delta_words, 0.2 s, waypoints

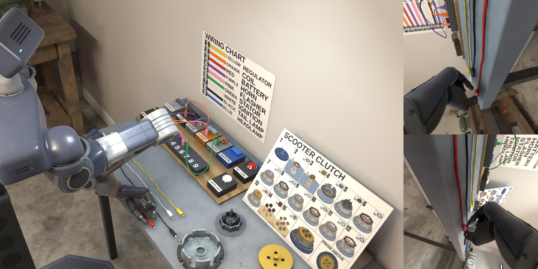R -134 1092 891, 51 55 -66, 81 -4 59, 7, tips 15 31 124, 15 63 126, 6 44 75, -10 40 66, -21 40 59. L -401 1093 1261, -47 55 69, -81 5 -58, 7, tips 15 -31 124, 15 -63 126, 6 -44 74, -10 -40 66, -21 -39 60. Base. Camera 1114, 2 63 77, 100 -4 0

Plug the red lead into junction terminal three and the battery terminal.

R left 1 down 13 near 1 open 1t500500500i500501500m500500500r500500499l500500500 L right 1 down 14 away 1 tipaway 0 close 1t500500500i500500500m500501500r500500499l500500500 B500500500
